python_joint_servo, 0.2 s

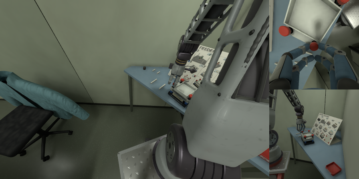R joints 31 16 125 0 39 -168, 663 -219 113, 0 0 -100, -72 69 0, 20, tips 18 -18 146, 18 18 147, -18 8 143, -18 -8 143. Torso joints 355. Base. Camera 307 166 527, 66 -21 -73, -30 -95 0
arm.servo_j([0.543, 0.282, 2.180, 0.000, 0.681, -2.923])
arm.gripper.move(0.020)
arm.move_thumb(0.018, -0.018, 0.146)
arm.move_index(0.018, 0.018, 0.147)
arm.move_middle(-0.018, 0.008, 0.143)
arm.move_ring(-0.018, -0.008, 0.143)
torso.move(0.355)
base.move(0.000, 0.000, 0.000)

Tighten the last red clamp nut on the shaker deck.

arm.gripper.move(0.005)
arm.move_thumb(0.018, -0.006, 0.142)
arm.move_index(0.018, 0.000, 0.140)
arm.move_middle(-0.018, 0.001, 0.140)
arm.move_ring(-0.018, 0.000, 0.140)
